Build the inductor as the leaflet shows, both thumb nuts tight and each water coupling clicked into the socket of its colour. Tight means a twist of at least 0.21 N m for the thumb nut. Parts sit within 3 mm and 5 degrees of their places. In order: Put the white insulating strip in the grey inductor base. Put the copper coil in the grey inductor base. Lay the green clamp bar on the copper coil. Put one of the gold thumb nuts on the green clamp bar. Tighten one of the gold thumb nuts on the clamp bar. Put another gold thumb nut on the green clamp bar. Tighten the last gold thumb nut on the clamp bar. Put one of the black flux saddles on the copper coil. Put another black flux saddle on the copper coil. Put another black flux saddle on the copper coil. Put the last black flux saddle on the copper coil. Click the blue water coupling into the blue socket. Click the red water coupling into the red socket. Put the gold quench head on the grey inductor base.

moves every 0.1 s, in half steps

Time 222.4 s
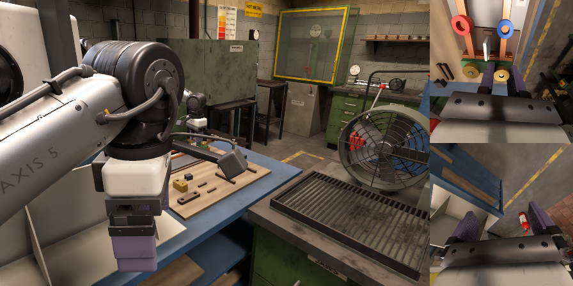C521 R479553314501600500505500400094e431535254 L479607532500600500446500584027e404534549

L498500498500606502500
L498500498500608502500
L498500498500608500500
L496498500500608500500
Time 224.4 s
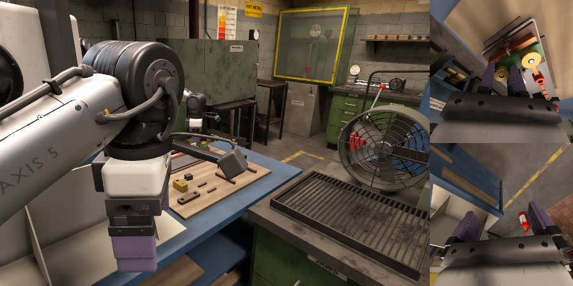C521 R479553314501600500505500400094e431535254 L480607532499600500500500400027e405532549

hold
hold
L498498500500500500515
L498498500500500500506
L498498500500498500500
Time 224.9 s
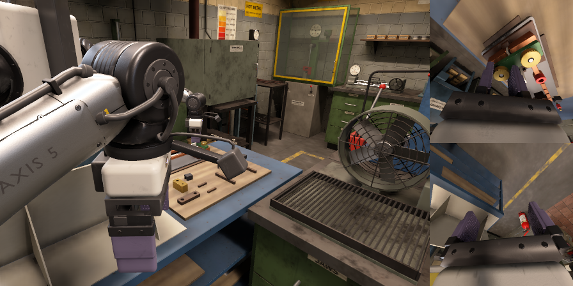C521 R479553314501600500505500400094e431535254 L480607532499600500499500400035e405532549

hold
L500500500500486500500
L500500500500466500500
L500500500500440500500
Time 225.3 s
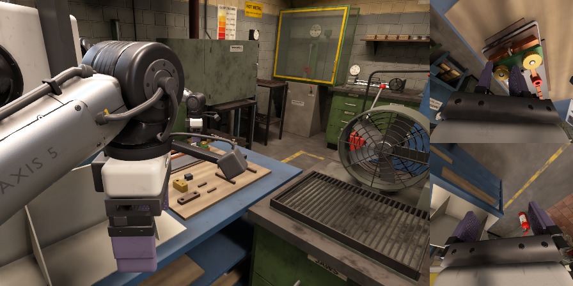C521 R479553314501600500505500400094e431535254 L479607532500600500517500401033e405532549

L500498500500414500500
L500498500500398500500e502496500
L500500500500394500500
L502500500500392500500
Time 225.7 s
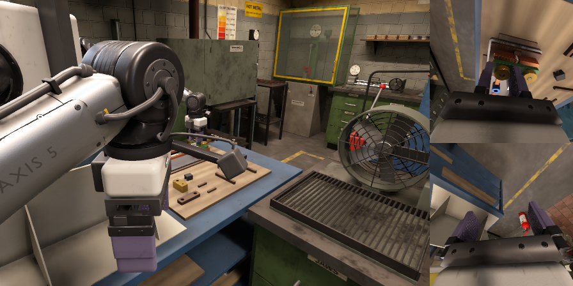C521 R479553314501600500505500400094e431535254 L479607532500600499580500440033e405531549

L502502500500392500500
L500500500500392500500
L500500500500394500500
L500500500500394500500
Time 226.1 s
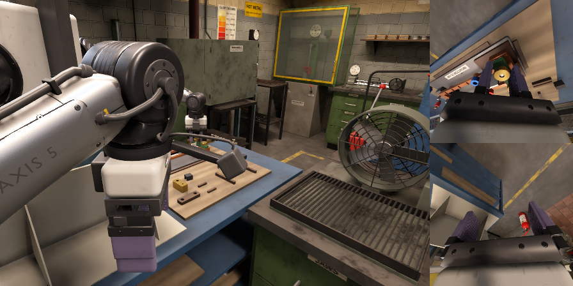C521 R479553314501600500505500400094e431535254 L479607532500600500599500517033e404532549

L500500500500394502500
L500500500500392502500
L500500500500392500500
L500500498500394500500
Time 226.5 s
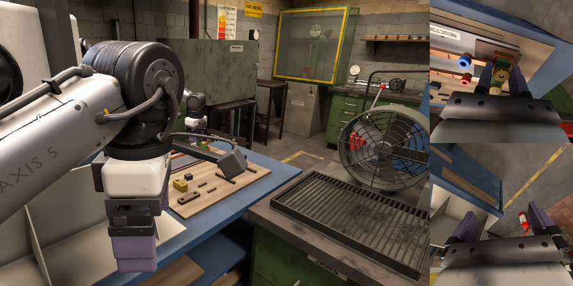C521 R479553314501600500505500400094e431535254 L479607532500600500556500583033e404533549

L500500498500394500500
L500500500500392500500
L500500500500392500500
L502500500500394500500
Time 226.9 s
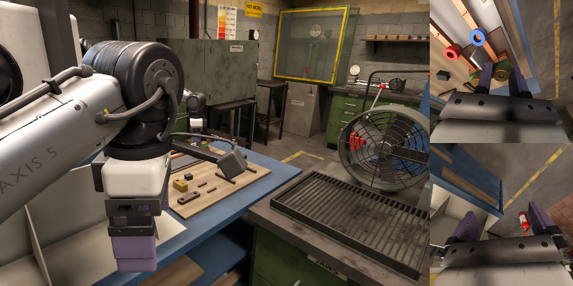C521 R479553314501600500505500400094e431535254 L479607532500600500479500598033e404534549

L502500500500394500500
L500500502500392500500
L498500500500394500500
L498498500500394500500e502496500
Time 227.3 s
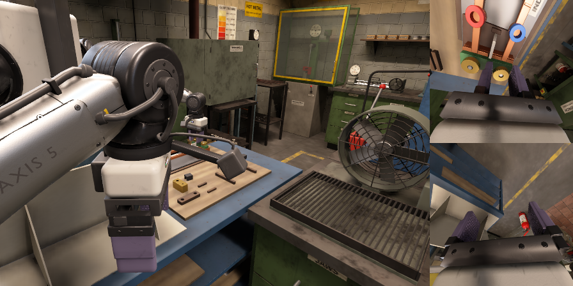C521 R479553314501600500505500400094e431535254 L479607531500600500415500552033e404534549

L500500500500392500500
L502500500500392500500
L500500498500394500500
L498500500500394500500
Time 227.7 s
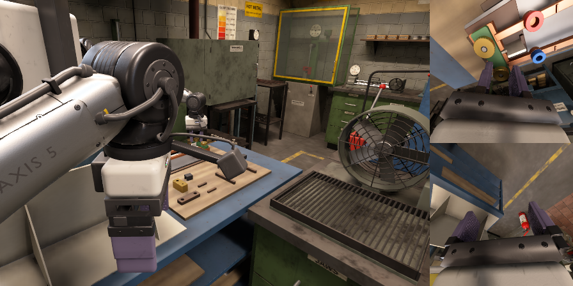C521 R479553314501600500505500400094e430535254 L480607531500600500403500475033e404535549

L498502500500394500500
L500500500500404500500
L502500500500426500500
L502500502500454500500
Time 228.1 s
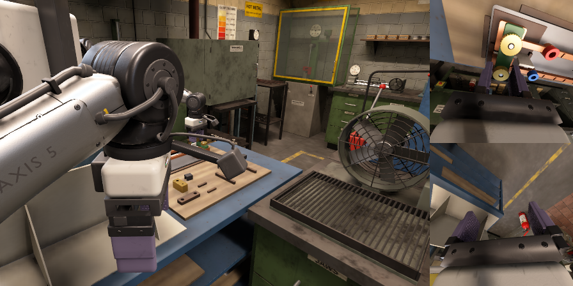C521 R479553314501600500505500400094e430535254 L480607532500600500437500422033e403536549

L500502500500480500500
L500502500
hold
L500500500500500500467
hold
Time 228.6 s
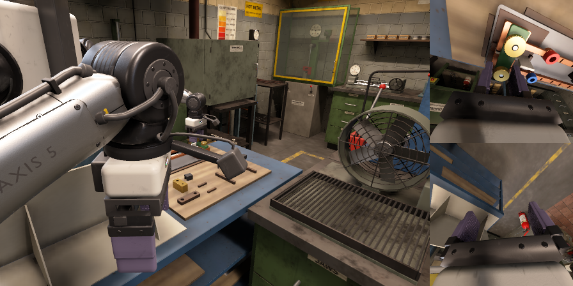C521 R479553314501600500505500400094e430535254 L480607532500600500441500419033e403536548

hold
hold
hold
hold
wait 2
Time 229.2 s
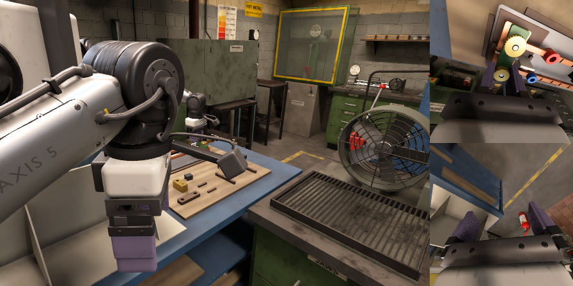C521 R479553314501600500505500400094e430535254 L480607532500600500442500419027e403536548

L500500498500524500500
L500500498500550500500
L500498498500574500500
L500498500500594500500
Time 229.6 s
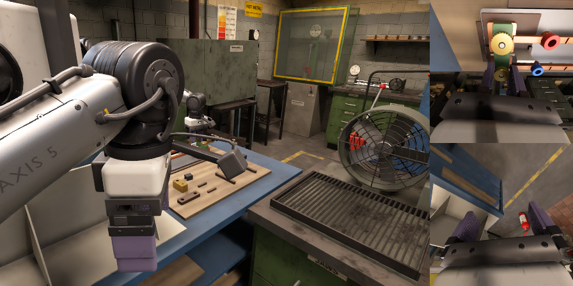C521 R479553314501600500505500400094e430535254 L480607532500600500413500451027e403536549

L500498500500606500500
L498498500500608500500
L498498500500606500500
L500498500500608500500
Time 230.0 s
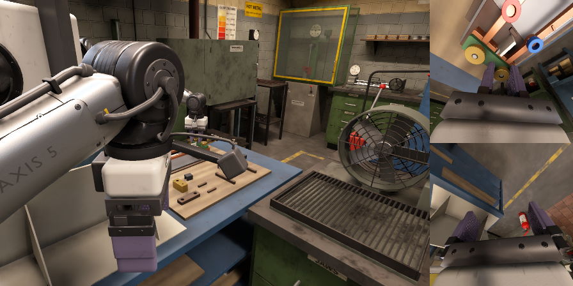C521 R479553314501600500505500400094e430535254 L480607532500600500404500529027e404535549

L500498500500608500500
L500498500500606500500
L498498500500606500500
L498498500500608500500
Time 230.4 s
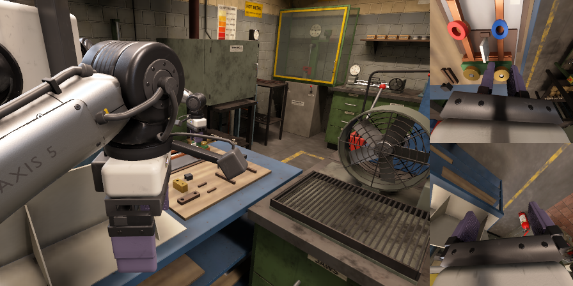C521 R479553314501600500505500400094e430535254 L479607532501600500455500589027e404534549

L498498500500608502500
L498498500500606502500
L498496500500606500500
L498496500500608500500
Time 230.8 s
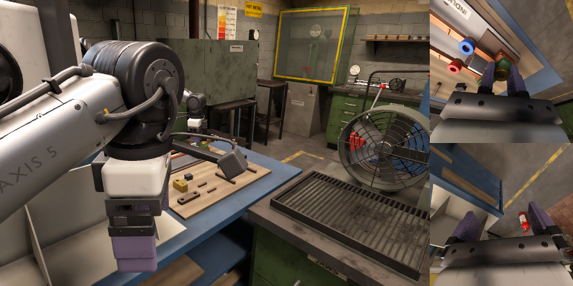C521 R479553314501600500505500400094e430535254 L479607532500600500533500594026e404534549

L498496500500608500500
L498496500500606500500
L498496500500606500500
L500496498500608500500
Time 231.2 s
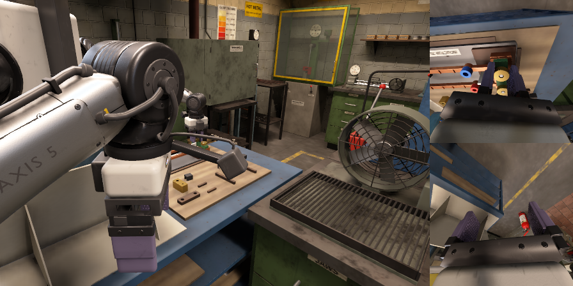C521 R479553314501600500505500400094e430535254 L479607532500600500591500541026e404533549

L498496498500608500500
L498496498500608500500
L498496498500606500500
L498496498500606500500
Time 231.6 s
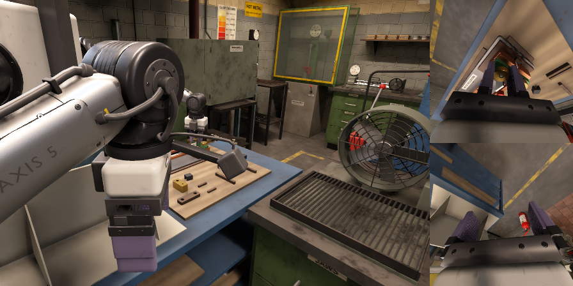C521 R479553314501600500505500400094e430535254 L480607532500600500593500462026e405533549

L500496498500608500500
L500496498500608500500
L500496498500606500500
L500496500500602500500
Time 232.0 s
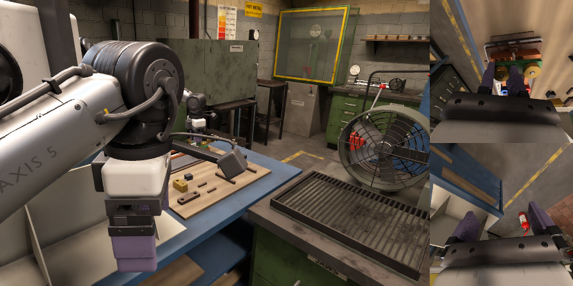C521 R479553314501600500505500400094e430535254 L480607532500600500537500407026e405532549

L500496500500584500500
L500496500500562500500
L500496500500534500500
hold
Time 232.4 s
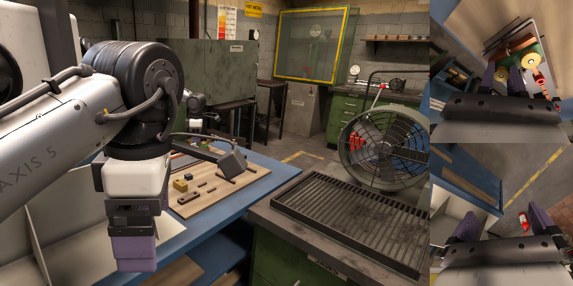C521 R479553314501600500505500400094e430535254 L480607532500600500499500400026e405532549

hold
L500496500500500502515
L500496500500500502507
hold
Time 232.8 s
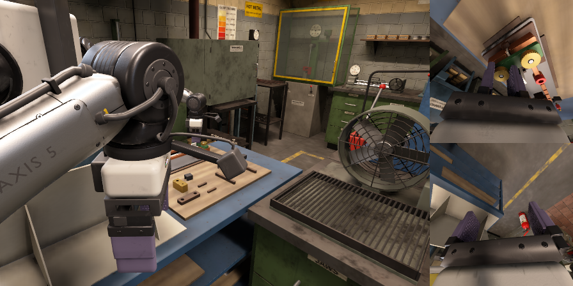C521 R479553314501600500505500400094e430535254 L480607532499600500499500400026e405532549

hold
hold
hold
hold
hold
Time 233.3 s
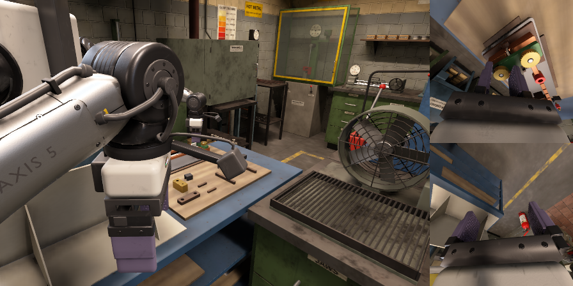C521 R479553314501600500505500400094e430535254 L480607532499600500499500400033e405532549

L500500500500496500500
L500500500500478500500
L500500500500454500500
L500500500500424500500
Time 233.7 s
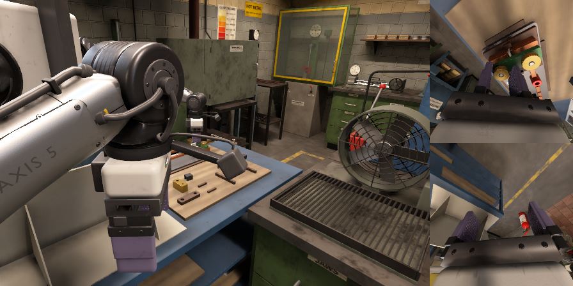C521 R479553314501600500505500400094e430535254 L480607532499600500517500401033e405532549

L500500500500404500500
L500500500500396500500
L500500500500392500500
L498500500502392500500e500494502
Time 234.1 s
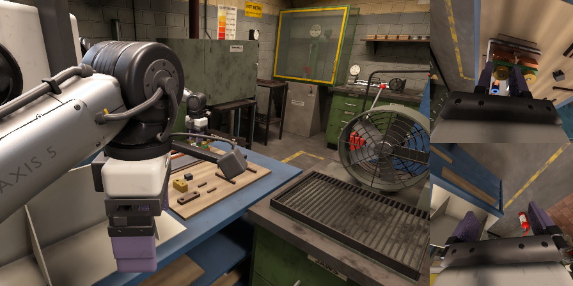C521 R479553314501600500505500400094e430535254 L480607532499600499580500441033e405533549

L498500500502394500500
L500500500500394500500
L500500500500394500500
L500500500500392500500
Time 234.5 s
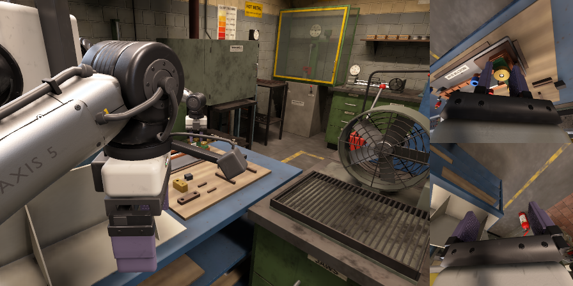C521 R479553314501600500505500400094e431535254 L479607532500600500599500516033e405532549

L500500500500392500500
L500500500500394500500
L500500498500394500500
L500500498500394500500
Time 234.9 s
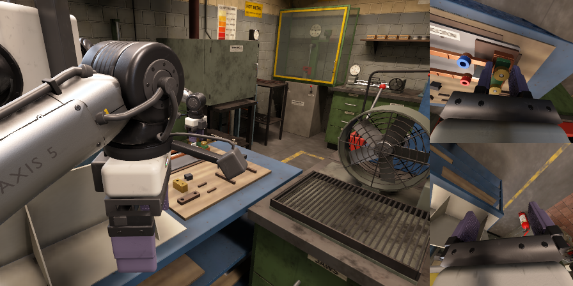C521 R479553314501600500505500400094e431535254 L479607532500600500556500583033e404533549

L502500500500392500500
L502500500500392500500
L500498500500392500500
L498500500500394500500
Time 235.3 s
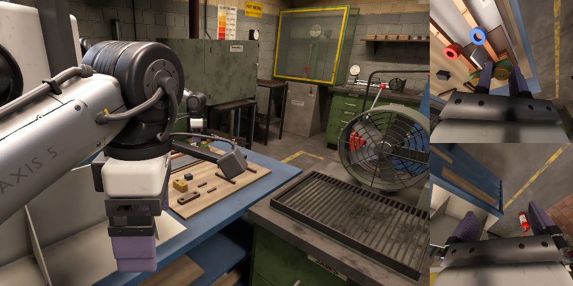C521 R479553314501600500505500400094e431535254 L479607532500600500478500598033e404534549

L498502502500394500500
L500500500500392500500
L500500500500392500500
L500500500500394500500
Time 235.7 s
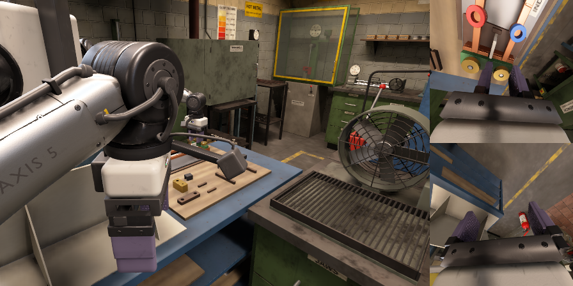C521 R479553314501600500505500400094e431535254 L479607531500600500414500552033e404534549

L500500500500394500500
L500500500500392500500
L498500500500394500500
L498500500500394500500
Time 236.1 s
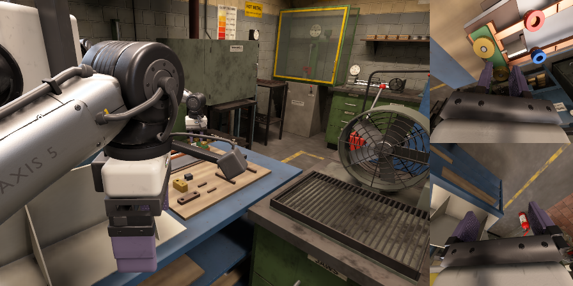C521 R479553314501600500505500400094e431535254 L479607531500600500403500474033e403535549

L500500500500398500500
L500502500500416500500e502500500
L500502500500438500500
L500500500500468500500
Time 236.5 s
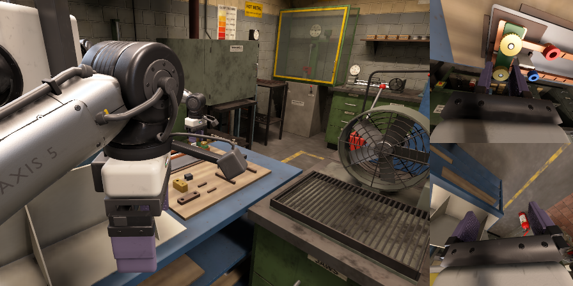C521 R479553314501600500505500400094e431535254 L480607532500600500438500422033e403535549

L500500500500490500500
hold
hold
L500500500500500500467
hold
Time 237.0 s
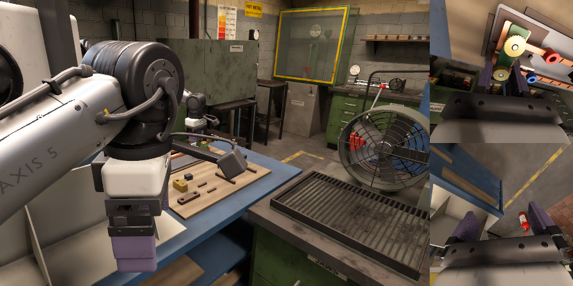C521 R479553314501600500505500400094e431535254 L480607532500600500442500419033e403536549

hold
hold
hold
hold
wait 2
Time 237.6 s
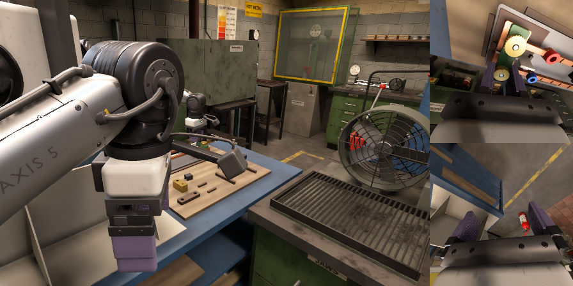C521 R479553314501600500505500400094e431535254 L480607532500600500442500419026e403536549

L500500498500524500500
L500500498500550500500
L500500498500576500500
L500500498500596500500
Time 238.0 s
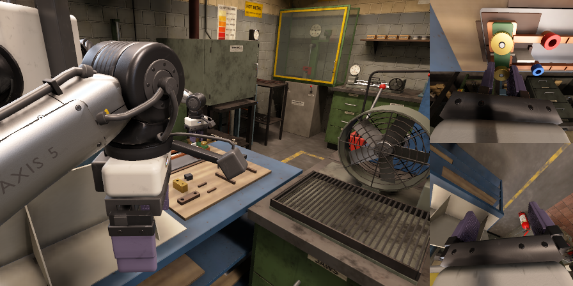C521 R479553314501600500505500400094e431535254 L480607532500600500413500451026e403535549

L500500498500606500500
L500498498500608500500
L500498498500608500500
L500498498500608500500
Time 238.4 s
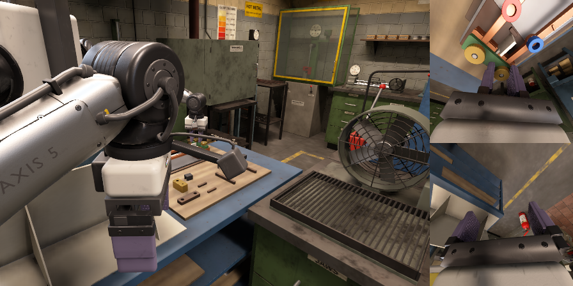C521 R479553314501600500505500400094e431535254 L480607532500600501404500529026e404535549

L500498498500608500500
L500498498500608500500
L500498498500608500500
L498498500500608500500
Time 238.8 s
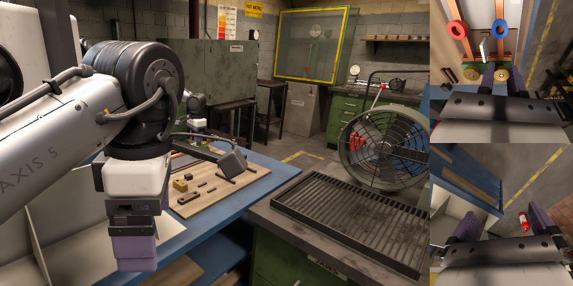C521 R479553314501600500505500400094e431535254 L479607532500600500454500589026e404534549

L498498500500608500500
L500498500500608500500
L500498500500608502500
L500496500500608502500
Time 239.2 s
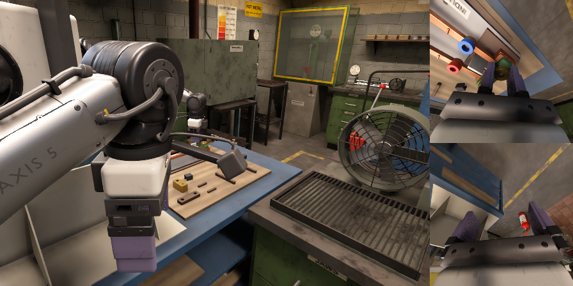C521 R479553314501600500505500400094e431535254 L479607532500600500534500594026e405534549

L498496500500608500500
L498496502500608500500
L498496502500606500500
L498496502500606500500
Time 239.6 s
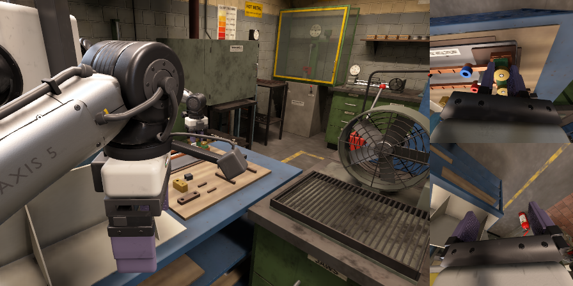C521 R479553313501600500505500400094e431535254 L479607532500600500591500541026e405533549

L498496502500606500500
L498498502500606500500
L500496502500608500500
L500496502500608500500
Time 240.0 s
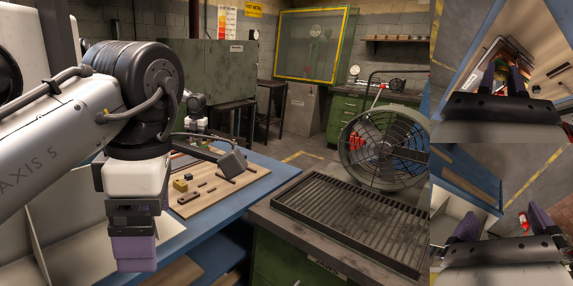C521 R479553314501600500505500400094e431535254 L479607532500600500592500462026e405533549

L500496502500608500500
L500498502500606500500
L500498502500606500500
L500498500500604500500
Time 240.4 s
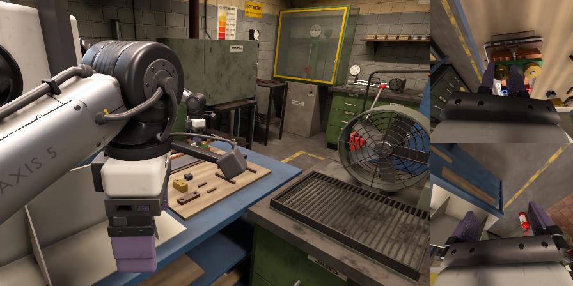C521 R479553314501600500505500400094e431535254 L480607532500600500537500407026e405532549

L500498500500584500500
L500498500500560500500
L500498500500534500500
hold
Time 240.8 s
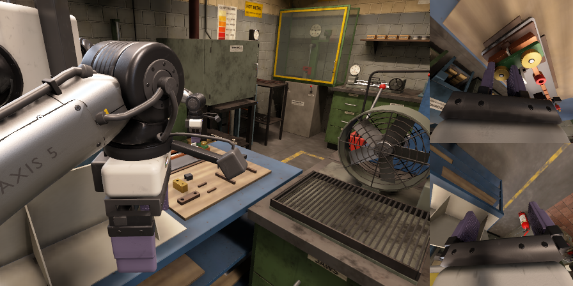C521 R479553314501600500505500400094e431535254 L480607532500600500499500400026e405532549

hold
hold
hold
hold
L500496498500500500515
L500496498500500500507
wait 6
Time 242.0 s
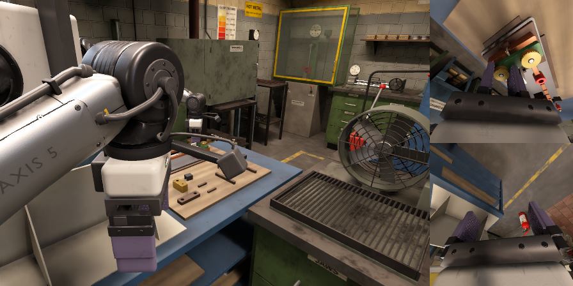C521 R479553314501600500505500400094e431535254 L480607532500600500499500400032e405532549

hold
hold
L500502502500496500500
L500502502500478500500
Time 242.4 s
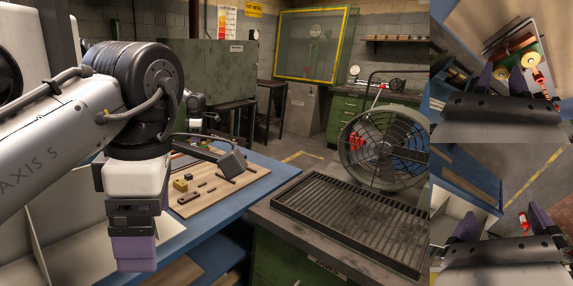C521 R479553314501600500505500400094e431535254 L480607532500600500503500400033e405532549

L500500500500454500500
L500500498500426500500
L500500498500404500500
L498500500500394502500e502496500
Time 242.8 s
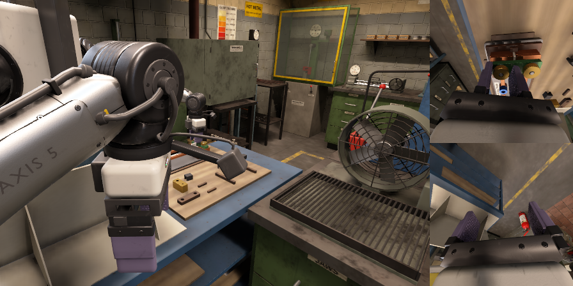C521 R479553314501600500505500400094e431535254 L480607532500600500559500419033e405532549

L500500500500392500500
L502500502500394500500
L500500500500394500500
L500500500500392500500
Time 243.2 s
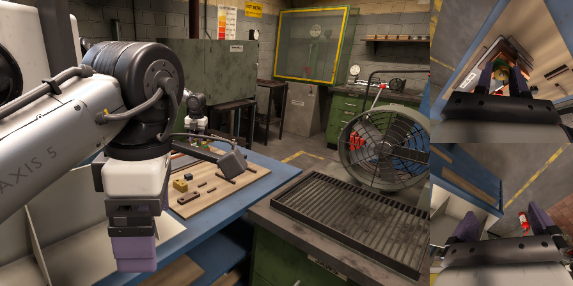C521 R479553314501600500505500400094e430535254 L479607532500600500599500487033e405532549

L500500500500392500500
L500500500500394500500
L500500500500394500500
L500500500500394500500
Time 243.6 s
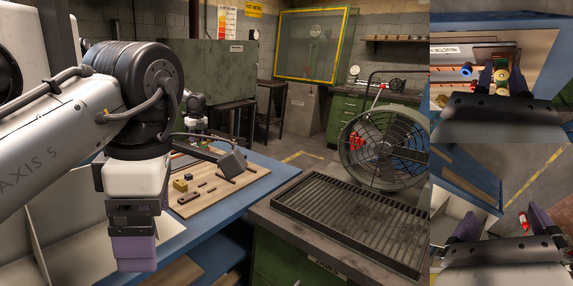C521 R479553314501600500505500400094e430535254 L479607532500600500578500562033e405532549

L500500500500394500500
L500500500500392500500
L500500498500392500500
L500500498500392500500
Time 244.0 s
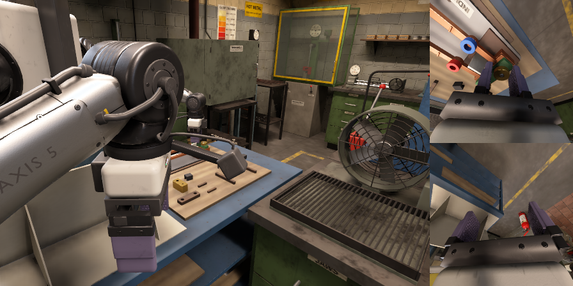C521 R479553314501600500505500400094e430535254 L479607532501600500509500600033e404533549

L500500500500394500500
L500500502500394500500
L500500502500394500500
L500500500500392500500
